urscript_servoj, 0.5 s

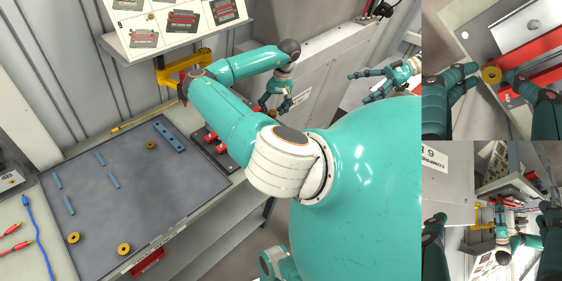R joints 13 59 27 119 110 -80 -138, 398 -284 152, 26 79 -56, -95 31 0, 126, tips 0 -75 146, 12 74 147, -12 74 147. L joints 98 36 -65 100 -99 96 164, 456 7 75, 1 0 -100, 17 99 0, 37, tips 0 28 146, 12 -26 146, -12 -26 147. Torso joints 413. Base. Camera -146 431 683, 64 -20 -74, -29 -96 0
servoj([0.2328, 1.0223, 0.4762, 2.0850, 1.9278, -1.3993, -2.4009]) # right
rq_move(0) # right
set_thumb([0.000, -0.075, 0.146]) # right
set_index([0.012, 0.074, 0.147]) # right
set_middle([-0.012, 0.074, 0.147]) # right
servoj([1.7034, 0.6361, -1.1397, 1.7537, -1.7275, 1.6734, 2.8576]) # left
rq_move(180) # left
set_thumb([0.000, 0.028, 0.146]) # left
set_index([0.012, -0.026, 0.146]) # left
set_middle([-0.012, -0.026, 0.147]) # left
set_torso([0.413])
set_base([0.000, 0.000, 0.0000])

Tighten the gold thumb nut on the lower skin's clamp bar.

servoj([1.7004, 0.6338, -1.1431, 1.7534, -1.7311, 1.6698, 2.8547]) # left
rq_move(204) # left
set_thumb([0.000, 0.023, 0.146]) # left
set_index([0.012, -0.020, 0.146]) # left
set_middle([-0.012, -0.018, 0.147]) # left
